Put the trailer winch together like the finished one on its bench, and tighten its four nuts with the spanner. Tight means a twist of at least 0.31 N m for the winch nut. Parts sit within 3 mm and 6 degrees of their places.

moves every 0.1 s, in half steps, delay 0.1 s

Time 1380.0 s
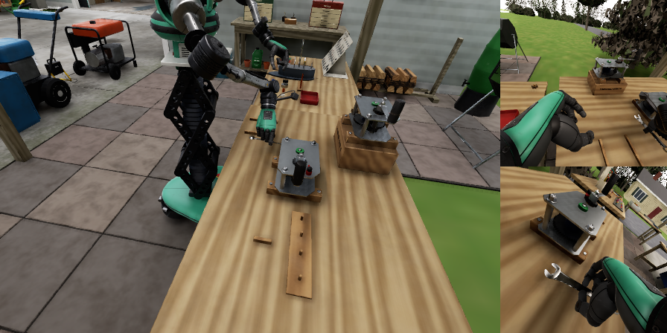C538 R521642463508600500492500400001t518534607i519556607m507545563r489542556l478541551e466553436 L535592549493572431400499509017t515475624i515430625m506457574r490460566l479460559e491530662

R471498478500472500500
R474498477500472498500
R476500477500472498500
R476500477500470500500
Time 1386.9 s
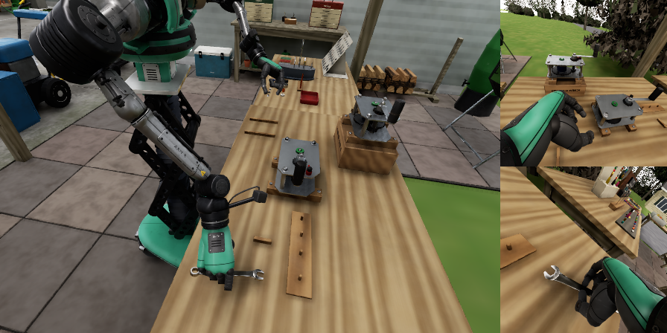C538 R489644321510599506505505400002t518534607i518556608m507545563r489542556l478541551e431529352 L521592475493572431400499509017t515475624i515430625m506457574r490460566l479460559e477530588

R500512447502524500500
R498510455502520502500
R496508465500516502500
R498504477500510500500
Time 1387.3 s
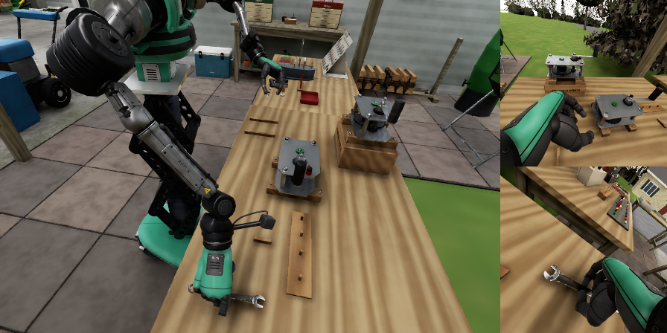C538 R489647310510599506488507401002t518534607i518557608m507545563r489542556l478541551e434534353 L521592475493572431400499509017t515475624i515430625m506457574r490460566l479460559e477530588

R501502486500506500500
hold
hold
hold
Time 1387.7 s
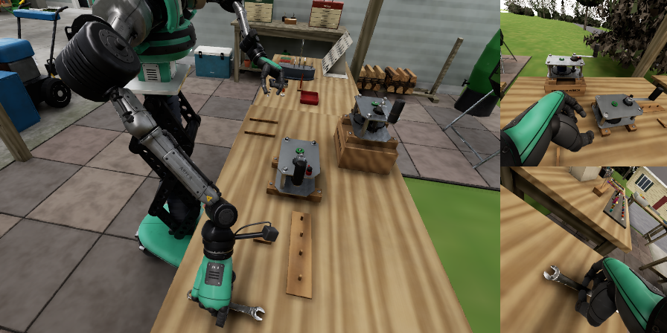C538 R489648307510599506483507402002t518534607i518557608m507545563r489542556l478541551e435536353 L521592475493572431400499509017t515475624i515430625m506457574r490460566l479460559e477530588

R500502500
R500506500500502502500
R500510500501502504500
R502510500501500506500
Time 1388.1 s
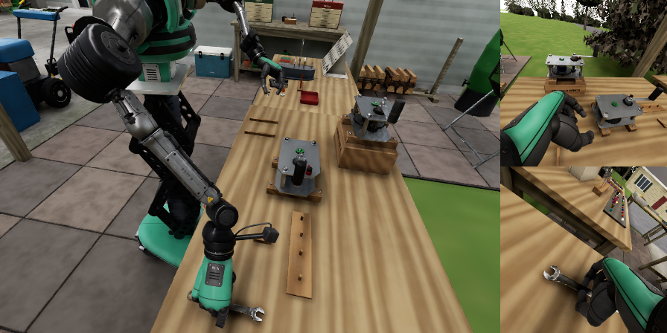C538 R489649307509599506482507402002t518534607i518557608m507545563r489542556l478541551e436537353 L521592475493572431400499509017t515475624i515430625m506457574r490460566l479460559e477530588

R500510500502500509500
R500510500502500509500
R500508498501500506500
R502506500499500504500
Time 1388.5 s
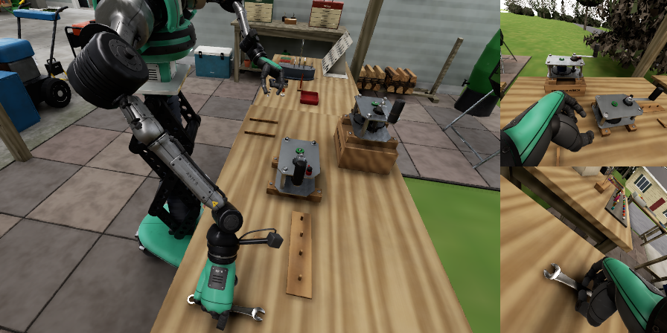C538 R489651307504600507482508402002t518534607i518557608m507545563r489542556l478541551e438540354 L521592475493572431400499509017t515475624i515430625m506457574r490460566l479460559e477530588

R500504500499500504500
R500502500
hold
hold
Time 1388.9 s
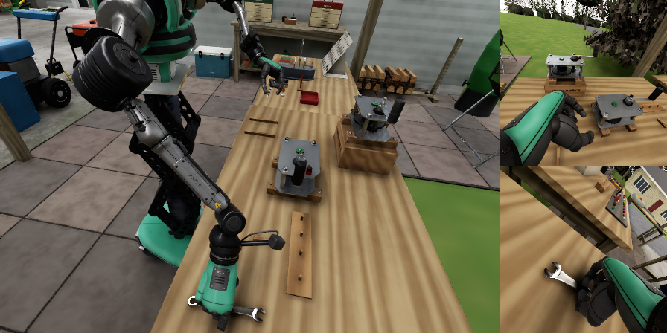C538 R489652307502600507482507402001t518534606i518557608m507545563r489542556l478541551e439541355 L521592475493572431400499509017t515475624i515430625m506457574r490460566l479460559e477530588

hold
Rt501505497
Rt500502499i500498499
Rt500499500i500499500
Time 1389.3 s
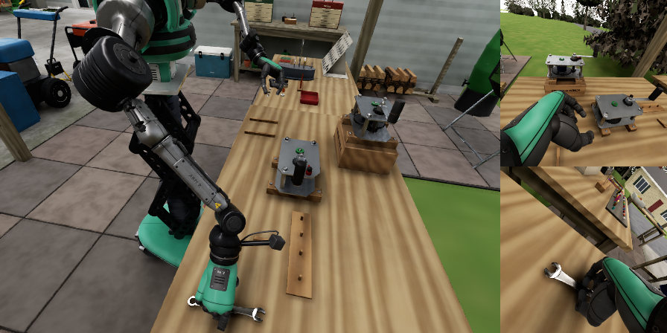C538 R489652307502600507482507402002t518534606i518557609m507545563r489542556l478541551e439541355 L521592475493572431400499509017t515475624i515430625m506457574r490460566l479460559e477530588

Ri500501500
Rt500498500i500502500
Rt500497500i500503500
Rt500496500i499504500m500500501r500500501
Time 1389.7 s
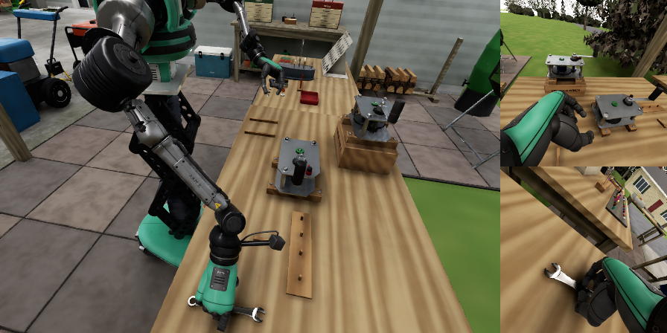C538 R489652307502600507482507402005t518532606i518559609m507545563r489542556l478541551e439542355 L521592475493572431400499509017t515475624i515430625m506457574r490460566l479460559e477530588

Rt500494501i499508499m500499505r500498503l501499504
Rt499497500m500498507r500498506l500499503
Rm499498507r500499504l501497504
Ri500501500m499500506l501498503
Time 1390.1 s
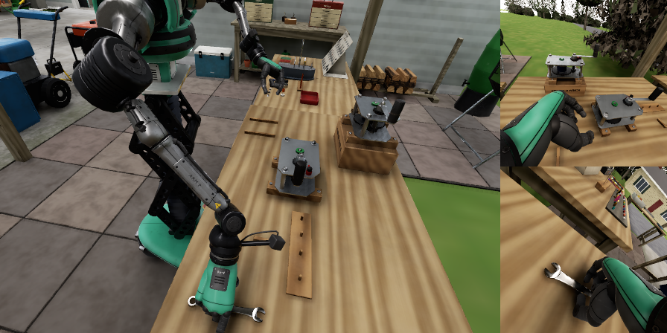C538 R489652307502600507482507402013t517527607i517566608m507543569r490540561l478540554e439542355 L521592475493572431400499509017t515475624i515430625m506457574r490460566l479460559e477530588

R500498500t500499500i500501500r500500502l501499503
R500496500m500501503
R500490500r500500502l500500502
R500482500r500500502
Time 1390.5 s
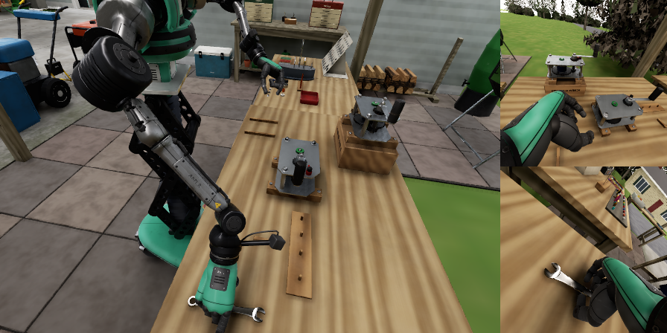C538 R489652307502600507482507402014t517526607i517568608m506544574r490540563l479538558e439541355 L521592475493572431400499509017t515475624i515430625m506457574r490460566l479460559e477530588

R500478500r500500502
R498480502l500501501
R499476504r500500501
R501466506
